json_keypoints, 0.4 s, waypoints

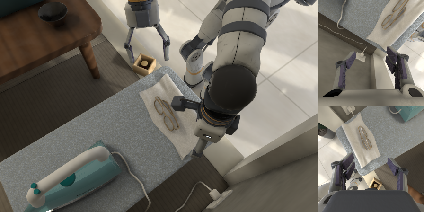R 482 80 369, 15 42 -89, 85 -52 -11, 88. L 525 355 368, 0 0 -100, -85 -53 0, 80. Camera 725 422 879, -30 -34 -89, -80 60 4
{"right": {"points": [464.9, 29.4, 475.9, 436.6, 108.4, 374.5, 528.1, 52.1, 362.7]}, "left": {"points": [524.8, 355.0, 488.2, 482.2, 328.0, 368.3, 567.2, 381.5, 368.1]}}

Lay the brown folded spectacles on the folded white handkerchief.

{"right": {"points": [464.7, 25.6, 482.5, 435.8, 104.1, 380.1, 527.8, 43.2, 367.7]}, "left": {"points": [525.1, 354.9, 488.3, 482.3, 328.0, 368.4, 567.3, 381.6, 368.2]}}
